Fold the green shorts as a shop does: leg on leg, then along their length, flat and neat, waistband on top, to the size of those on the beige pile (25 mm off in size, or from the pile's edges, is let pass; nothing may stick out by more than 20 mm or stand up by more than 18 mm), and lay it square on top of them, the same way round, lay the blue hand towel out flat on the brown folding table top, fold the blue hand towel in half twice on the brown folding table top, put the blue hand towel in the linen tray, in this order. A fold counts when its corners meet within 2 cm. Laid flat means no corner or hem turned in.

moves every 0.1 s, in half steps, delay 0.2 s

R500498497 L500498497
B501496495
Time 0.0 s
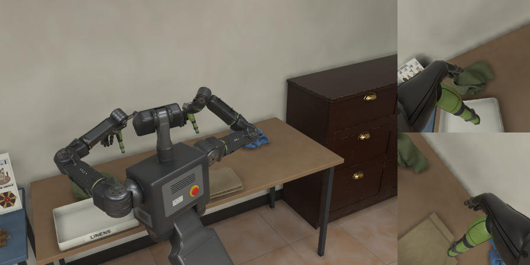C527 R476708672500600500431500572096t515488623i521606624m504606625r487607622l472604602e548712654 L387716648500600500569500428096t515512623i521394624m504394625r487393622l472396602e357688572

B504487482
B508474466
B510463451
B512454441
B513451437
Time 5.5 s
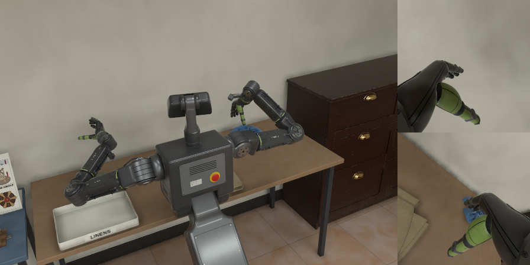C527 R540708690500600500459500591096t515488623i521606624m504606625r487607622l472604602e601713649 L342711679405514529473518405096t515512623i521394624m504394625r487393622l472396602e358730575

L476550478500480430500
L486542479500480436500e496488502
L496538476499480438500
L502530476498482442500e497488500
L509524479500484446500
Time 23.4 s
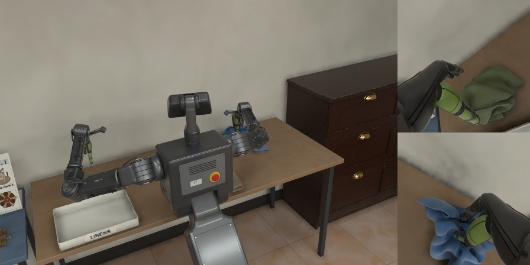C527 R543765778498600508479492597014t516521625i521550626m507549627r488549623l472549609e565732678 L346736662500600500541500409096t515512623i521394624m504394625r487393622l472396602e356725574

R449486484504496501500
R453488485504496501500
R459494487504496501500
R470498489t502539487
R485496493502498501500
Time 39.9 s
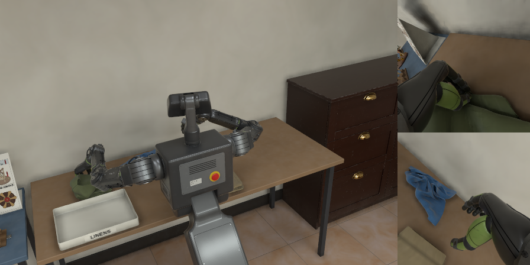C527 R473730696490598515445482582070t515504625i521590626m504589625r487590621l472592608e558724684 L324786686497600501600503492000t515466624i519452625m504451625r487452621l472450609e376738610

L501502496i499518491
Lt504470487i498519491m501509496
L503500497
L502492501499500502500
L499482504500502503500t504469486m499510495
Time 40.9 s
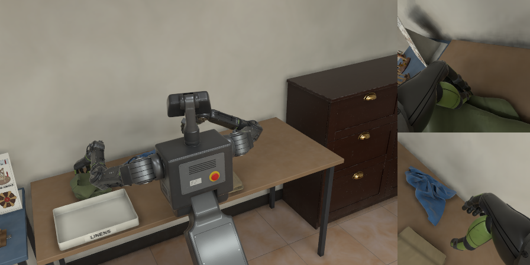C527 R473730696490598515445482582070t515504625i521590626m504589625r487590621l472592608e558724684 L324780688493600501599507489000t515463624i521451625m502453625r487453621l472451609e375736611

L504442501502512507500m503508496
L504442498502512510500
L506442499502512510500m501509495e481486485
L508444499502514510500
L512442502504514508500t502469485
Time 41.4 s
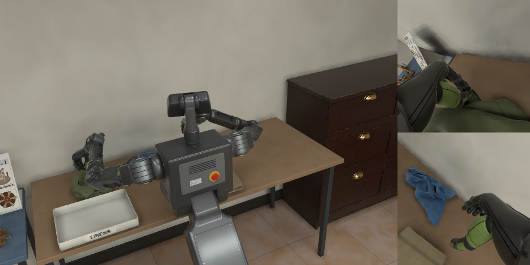C527 R473730696490598515445482582070t515504625i521590626m504589625r487590621l472592608e558724684 L324765689486599504597515479000t517463624i521450625m508452626r487453621l472451609e371733607

L516438500504514508500
L515438497502512510500
L516440493502512510500
L516444490504514508500
L513448490502512507500
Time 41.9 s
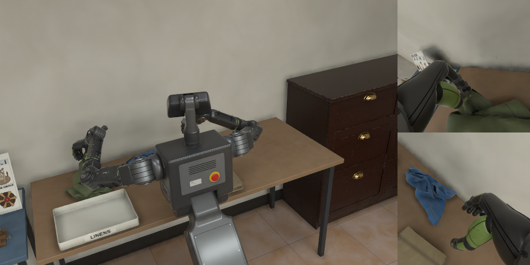C527 R473730696490598515445482582070t515504625i521590626m504589625r487590621l472592608e558724684 L327749689478597509592524468000t517463624i521450626m508452626r487453621l472451609e367730603

L512452492502510507500
L511460496502510507500
L510470498502508504500
L507482498
hold
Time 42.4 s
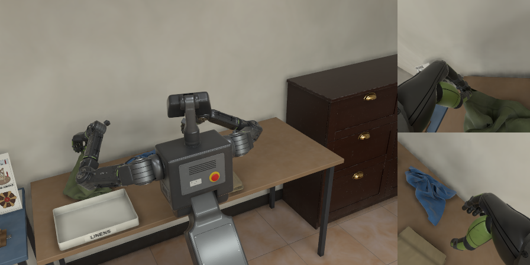C527 R473730696490598515445482581070t515504625i521590626m504589625r487590621l472592608e558724684 L330737688472595513586531459000t517463624i521450626m508452626r487453621l472451609e364728599

hold
hold
hold
hold
hold
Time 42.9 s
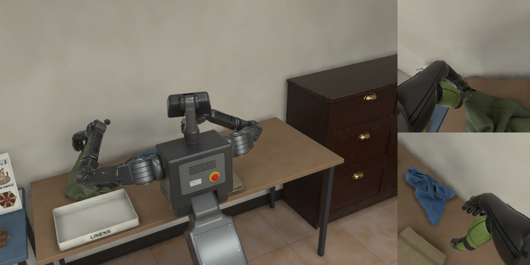C527 R473730696490598515445482582070t515504625i521590626m504589625r487590621l472592608e558724684 L330736688472595514585531458000t517463624i521450626m508452626r487453621l472451609e364727599

hold
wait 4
L503484497500504503500
L502468494503508505500e492486491
L506450492505510507500
L509442492507514508500
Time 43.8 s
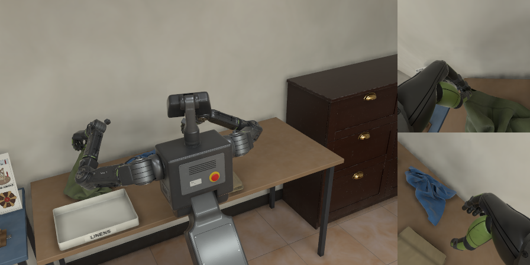C527 R473730696490598515445482582070t515504625i521590626m504589625r487590621l472592608e558724684 L330734687472595515584532457000t517463624i521450626m508452626r487453621l472451609e364727599

L509436489507516508500
L509430489507516508500
L509428486508516509500
L509430486508518509500
L509430486508518509500e488476480
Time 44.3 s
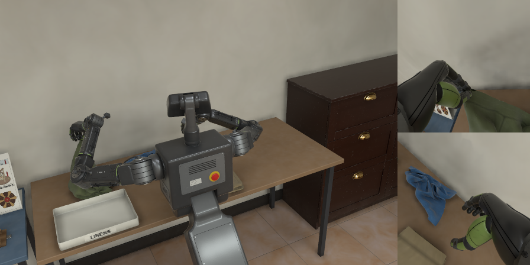C527 R473730696490598515445482582070t515504625i521590626m504589625r487590621l472592608e558724684 L332718686467591524575541448000t517463624i521450626m508452626r487453621l472451609e360722595

L512432489508518509500
L509430489508518509500
L509428489508516509500
L509426489508516509500
L513426490508518509500
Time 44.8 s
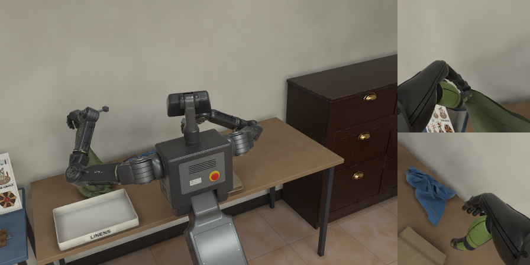C527 R473730696490598515445482581070t515504625i521590626m504589625r487590621l472592608e558724683 L334699683465586537562551440000t517463624i521450626m508452626r487453621l472451609e357717590

L513426490507516508500
L513424490508514506500
L512424492509512505500
L510424490509510505500
L510426488507510503500
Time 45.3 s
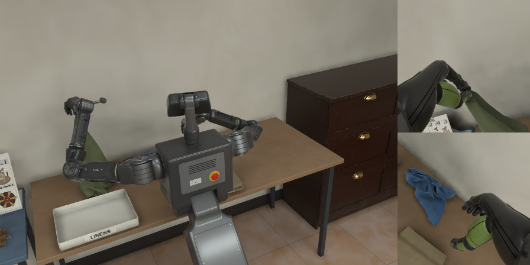C527 R473730696490598515445482582070t515504625i521590626m504589625r487590621l472592608e558724683 L336680681465581548549559436000t517463624i521450626m508452626r487453621l472451609e356711590

L510430488507510503500e499468504
L510432488509510505500
L510430488509510505500
L512426492509510505500
L512430494507510503500
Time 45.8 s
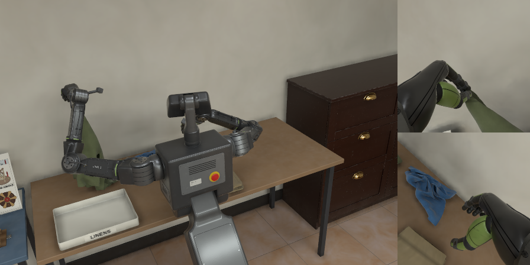C527 R473730696490598515445482582070t515504625i521590626m504589625r487590621l472592608e558724684 L338661679467575557540566436000t517463624i521450626m508452626r487453621l472451609e356703591

L513432493507510503500
L513430490509510505500
L511430486509510505500
L511430486507512503500
L511428486507512503500
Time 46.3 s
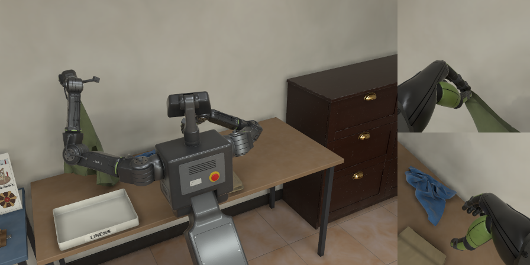C527 R473730696490598515445482582070t515504625i521590626m504589625r487590621l472592608e558724684 L341642678470570565532572438000t517463624i521450626m507452626r487453621l472451609e358694596

L513430487508510506500
L513430487509510505500
L514428489509510505500
L514428489509510505500
L516428490507510503500
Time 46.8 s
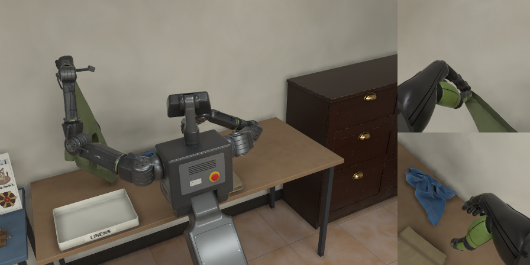C527 R473730696490598515445482582070t515504625i521590626m504589625r487590621l472592608e558724684 L343624675475564573523577440000t517463624i521450626m507452626r487453621l472451609e362683599

L513434493507508503500
L513440493507508503500
L511452493506506502500
L508466493505504504500
L504482495503502503500
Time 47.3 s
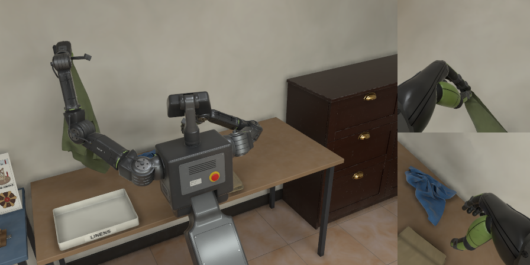C527 R473730696490598515445482582070t515504625i521590626m504589625r487590621l472592608e558724684 L346606673480558579515581444000t517463624i521450626m507452626r487453621l472451609e368670601

L503492497
hold
hold
hold
hold
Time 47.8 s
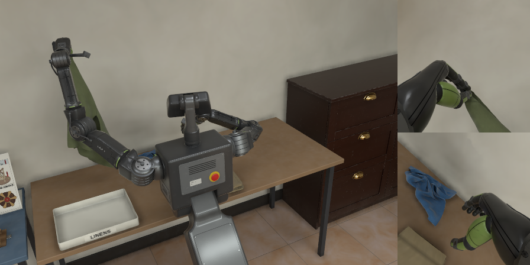C527 R473730696490598515445482582070t515504625i521590626m504589625r487590621l472592608e558724684 L347603673480557580514582445000t517463624i521450626m507452626r487453621l472451609e369667601

L505496497
hold
hold
hold
hold
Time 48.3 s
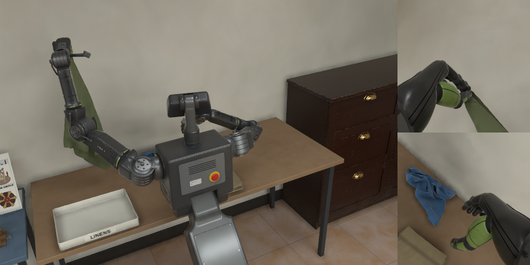C527 R473730696490598515445482582070t515504625i521590626m504589625r487590621l472592608e558724684 L347603673480557580514582445000t517463624i521450626m507452626r487453621l472451609e369667601

hold
hold
hold
hold
hold
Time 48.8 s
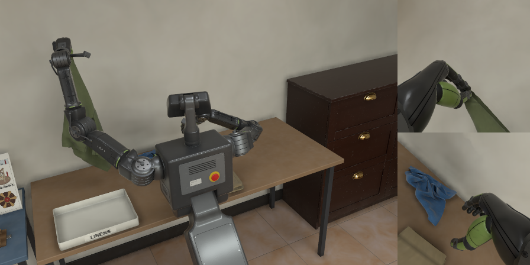C527 R473730696490598515445482582070t515504625i521590626m504589625r487590621l472592608e558724684 L347603673480557580514582445000t517463624i521450626m507452626r487453621l472451609e369667601

hold
hold
hold
hold
hold
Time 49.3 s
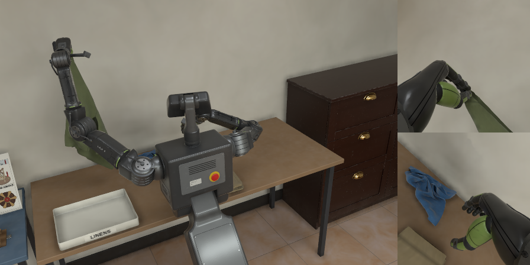C527 R473730696490598515445482582070t515504625i521590626m504589625r487590621l472592608e558724684 L347603673480557580514582445000t517463624i521450626m507452626r487453621l472451609e369667601

hold
hold
hold
hold
hold
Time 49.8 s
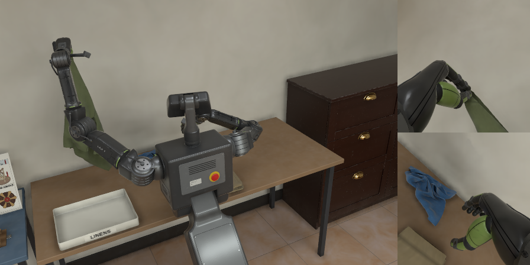C527 R473730696490598515445482582070t515504625i521590626m504589625r487590621l472592608e558724684 L347603673480557580514582445000t517463624i521450626m507452626r487453621l472451609e369667601

hold
hold
hold
hold
hold
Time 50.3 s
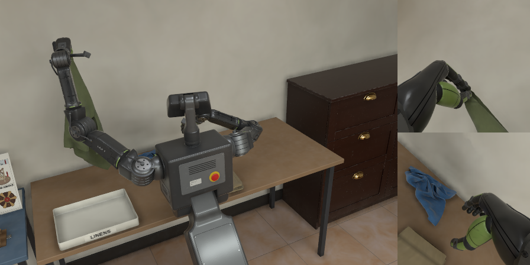C527 R473730696490598515445482582070t515504625i521590626m504589625r487590621l472592608e558724684 L347603673480557580514582445000t517463624i521450626m507452626r487453621l472451609e369667601

hold
hold
hold
hold
hold
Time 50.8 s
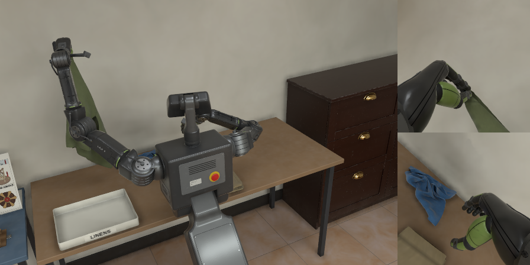C527 R473730696490598515445482582070t515504625i521590626m504589625r487590621l472592608e558724684 L347603673480557580514582445000t517463624i521450626m507452626r487453621l472451609e369667601

hold
hold
hold
hold
hold
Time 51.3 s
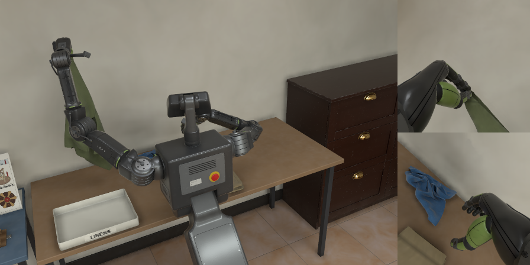C527 R473730696490598515445482582070t515504625i521590626m504589625r487590621l472592608e558724684 L347603673480557580514582445000t517463624i521450626m507452626r487453621l472451609e369667601

hold
hold
hold
hold
hold
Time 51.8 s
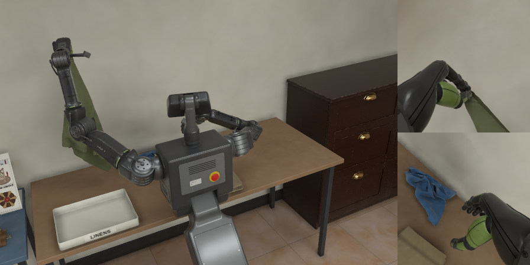C527 R473730696490598515445482582070t515504625i521590626m504589625r487590621l472592608e558724684 L347603673480557580514582445000t517463624i521450626m507452626r487453621l472451609e369667601

hold
hold
hold
hold
hold
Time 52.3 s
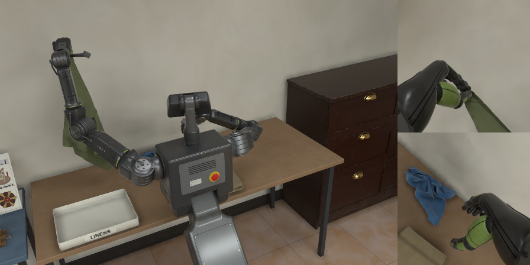C527 R473730696490598515445482582070t515504625i521590626m504589625r487590621l472592608e558724684 L347603673480557580514582445000t517463624i521450626m507452626r487453621l472451609e369667601

hold
hold
hold
hold
hold
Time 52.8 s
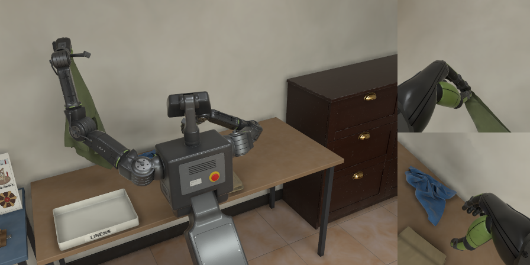C527 R473730696490598515445482582070t515504625i521590626m504589625r487590621l472592608e558724684 L347603673480557580514582445000t517463624i521450626m507452626r487453621l472451609e369667601

hold
B500498500
B499494500
B499487500
L511494499 B498480500
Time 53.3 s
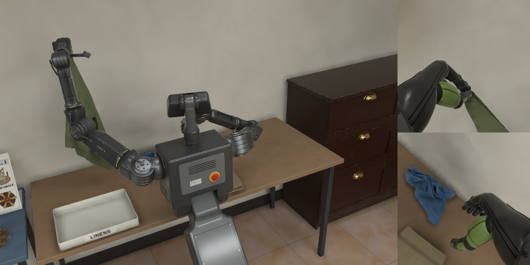C527 R473730696490598515445482581070t515504625i521590626m504589625r487590621l472592608e558724684 L347604673480557580514582445000t517463624i521450626m507452626r487453621l472451609e370667601

B497474500
B497468500
B497462500
B496457501
B495452501
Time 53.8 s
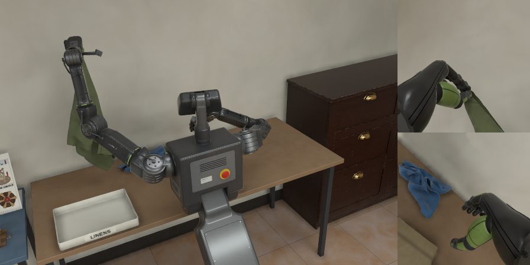C527 R486730700490598515445482581070t515504625i521590626m504589625r487590621l472592608e570724687 L360603677480557580514582445000t517463624i521450626m507452626r487453621l472451609e381667605

B495448500
B494444500
B494440501
B494437501
R503498500 B494435500
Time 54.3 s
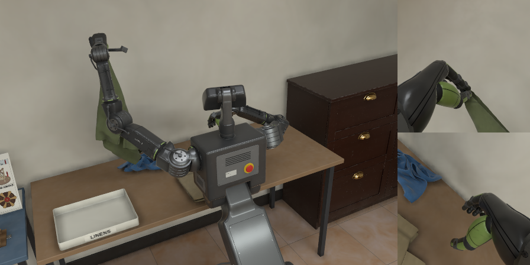C527 R513730709490598515445482581070t515504625i521590626m504589625r487590621l472592608e595724696 L387603686480557580514582445000t517463624i521450626m507452626r487453621l472451609e406667614

B493434500
B493432501
B493431501
B494431500
B494432500
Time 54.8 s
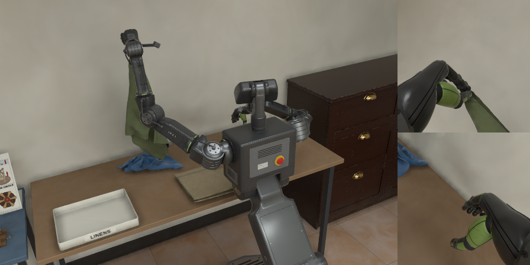C527 R547730721490598515444482581070t515504625i521590626m504589625r487590621l472592608e629724708 L421603697480557580514582445000t517463624i521450626m507452626r487453621l472451609e441667625

B494434501
B493435501
B494437501
B494440500
B494444500
